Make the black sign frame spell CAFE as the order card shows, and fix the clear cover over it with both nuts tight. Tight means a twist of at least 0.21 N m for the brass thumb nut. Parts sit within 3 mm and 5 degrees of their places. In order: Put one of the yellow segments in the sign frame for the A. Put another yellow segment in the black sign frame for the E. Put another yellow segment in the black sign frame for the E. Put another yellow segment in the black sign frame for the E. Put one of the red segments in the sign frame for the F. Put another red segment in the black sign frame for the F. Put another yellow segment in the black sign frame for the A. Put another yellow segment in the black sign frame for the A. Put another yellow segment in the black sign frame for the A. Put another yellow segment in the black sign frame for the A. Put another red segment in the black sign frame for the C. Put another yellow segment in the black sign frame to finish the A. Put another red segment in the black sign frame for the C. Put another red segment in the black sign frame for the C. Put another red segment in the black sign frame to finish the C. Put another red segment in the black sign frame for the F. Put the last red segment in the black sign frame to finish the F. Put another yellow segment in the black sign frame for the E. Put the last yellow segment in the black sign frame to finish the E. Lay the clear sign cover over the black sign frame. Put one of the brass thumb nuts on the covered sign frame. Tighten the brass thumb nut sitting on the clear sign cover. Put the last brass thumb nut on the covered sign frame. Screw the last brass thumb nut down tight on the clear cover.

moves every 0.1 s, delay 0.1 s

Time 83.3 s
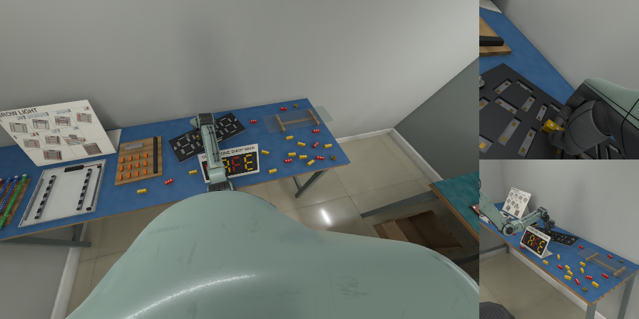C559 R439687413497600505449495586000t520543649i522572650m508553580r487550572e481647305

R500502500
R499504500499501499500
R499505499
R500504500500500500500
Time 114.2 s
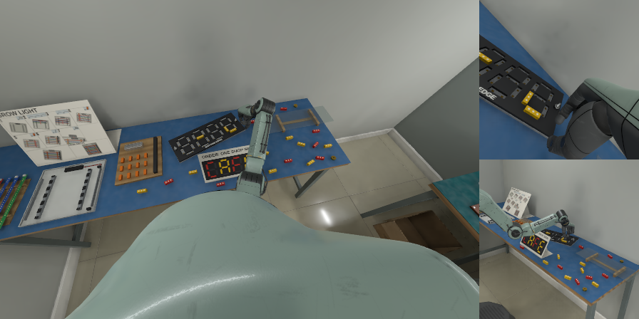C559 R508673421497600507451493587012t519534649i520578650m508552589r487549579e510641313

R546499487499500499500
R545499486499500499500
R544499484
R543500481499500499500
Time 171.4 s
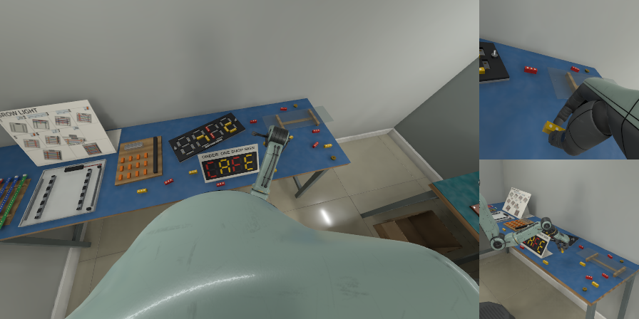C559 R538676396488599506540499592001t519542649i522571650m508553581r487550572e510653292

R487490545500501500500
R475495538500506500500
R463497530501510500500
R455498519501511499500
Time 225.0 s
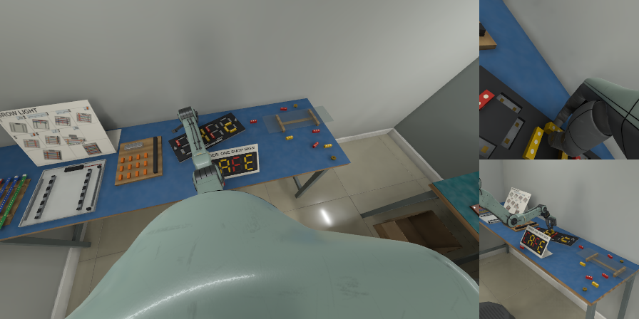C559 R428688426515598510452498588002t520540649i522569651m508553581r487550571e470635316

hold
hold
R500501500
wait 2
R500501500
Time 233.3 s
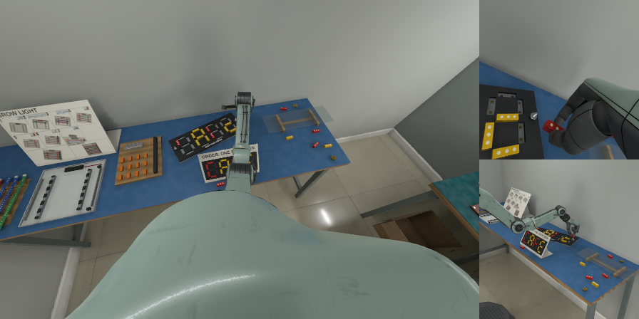C559 R497672435501600505514495599000t519543649i521572650m508553581r487550571e495639317

R457500477500516500500
R456500476500515500500
R456500476499515499500
R456500477499516499500
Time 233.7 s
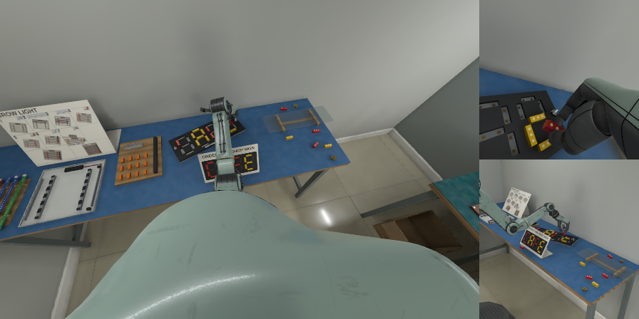C559 R481672425501600505535495594000t519543649i521572650m508553581r487550571e486643311

R457501476499516500500
R457500476500515500500
R457499476500515499500
R457499476499516500500
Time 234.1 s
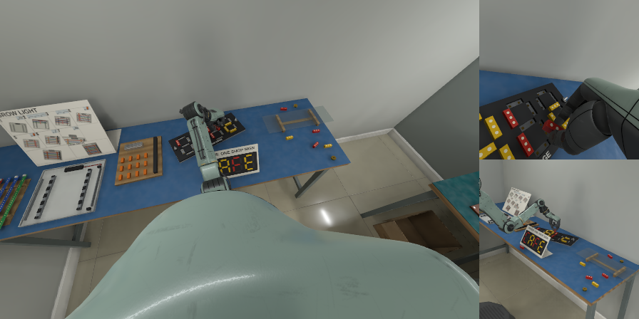C559 R459672413503600505559494581000t519543649i521572650m508553581r487550571e472643307

R457500477499516500500
R456500477499515500500
R456500477499515500500
R456500476499516500500
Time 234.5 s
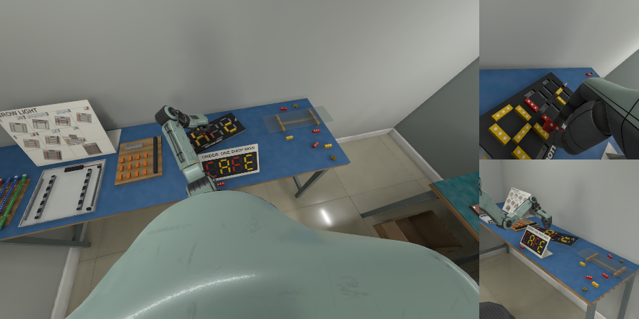C559 R440671403504600504576494564000t519543649i521572650m508553581r487550571e459639307

R457501476499514499500
R459504477500509499500
R463509479500506500500
R471516484
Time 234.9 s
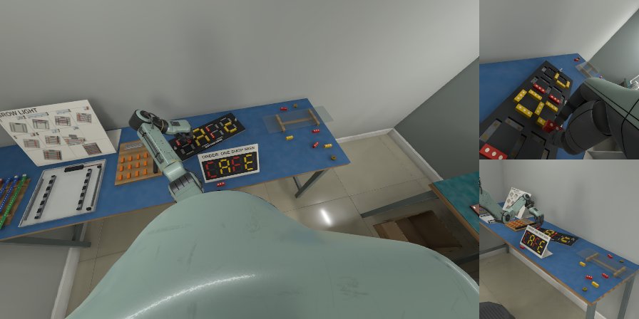C559 R422673393506600504587493549000t519543649i521572650m508553581r487550571e448633306

R480521489
R490524494
R496521498
R499516499
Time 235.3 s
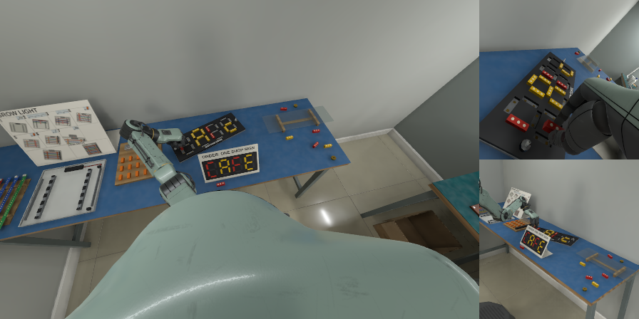C559 R415681389506600503587493548000t519543649i521572650m508553581r487550571e445632305

R500511500
R500508500
R500505500
hold
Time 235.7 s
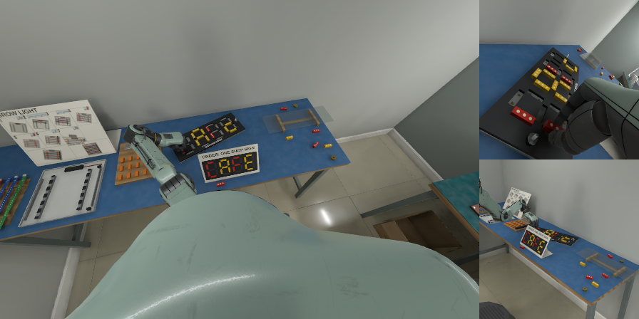C559 R414687388506600503587494548000t519543649i521572650m508553581r487550571e445632305

hold
hold
hold
R500501500
R500502500500499500500
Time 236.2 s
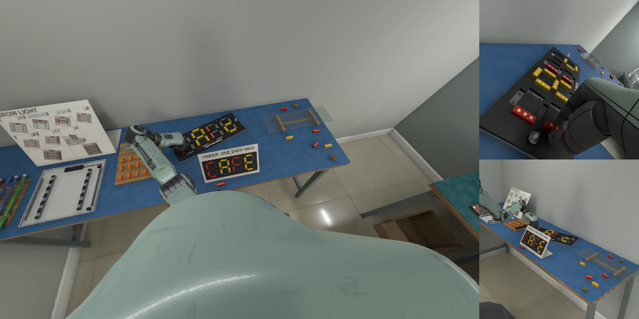C559 R414687388505600503587494548000t519543649i521572650m508553581r487550571e445632305

hold
R501501499
hold
R500502500
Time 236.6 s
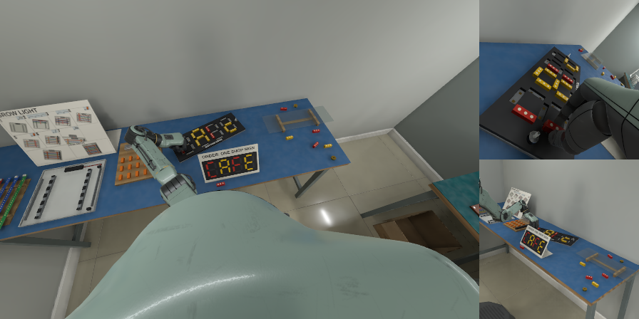C559 R414688388505600503587494549000t519543649i521572650m508553581r487550571e446633304

hold
R500501500
R500501500
R500501500
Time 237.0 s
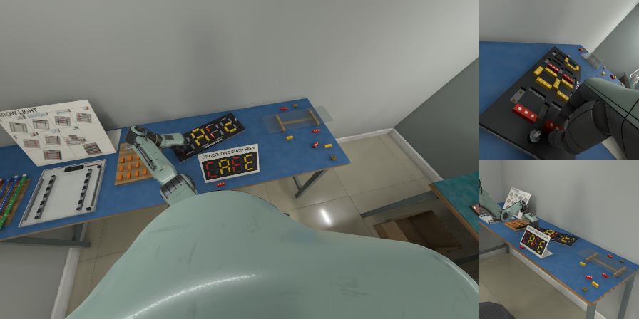C559 R414689388505600503587494549000t519543649i521572650m508553581r487550571e446633304

hold
hold
Rt500504498i500496499m500500499
Rt500502500i500499500
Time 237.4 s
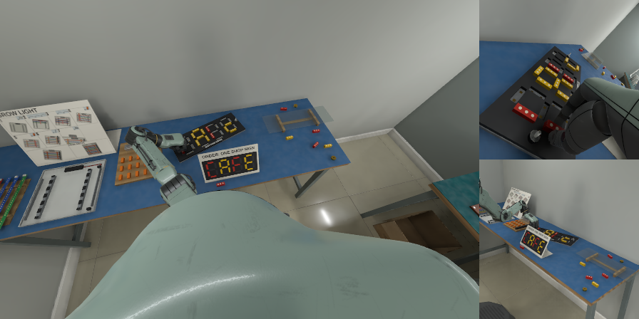C559 R414689388505600503587494549000t519543649i521572650m508553581r487550571e446633304

Rt500499500i500501500m500500501
Rm500500501
Rt500499500
Rt500499500i500501500
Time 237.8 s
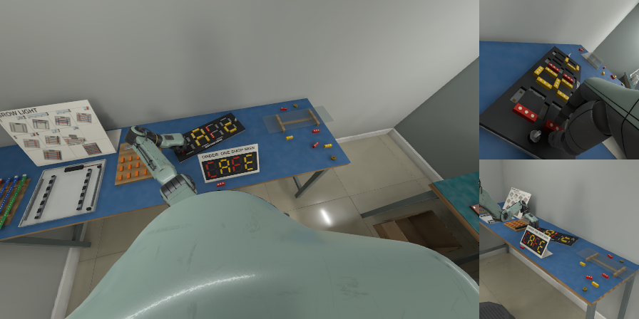C559 R414689388505600503587494549003t519542649i521573650m508553581r487550571e446633304

Rt500497500i499503500
Rt500493500i499505500m500500501r500500502
Rt500493500m500500503r500499505
Rt501494500m500501504r500499506
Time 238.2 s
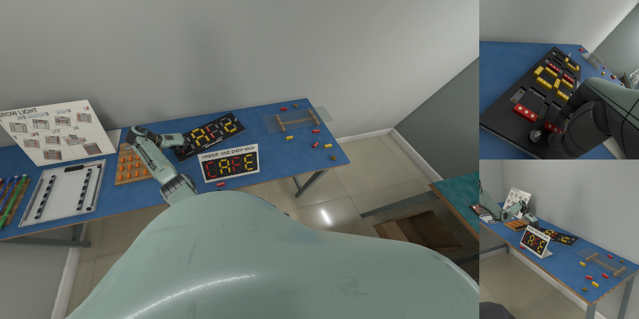C559 R414689388505600503587494549009t519537649i521577650m508553582r487549573e446633304

Ri500500501m499501504r500499505
Rt500497500i500499500m500500503r500500503
Rm500500503
Rt500499500r500500501
Rm500500502
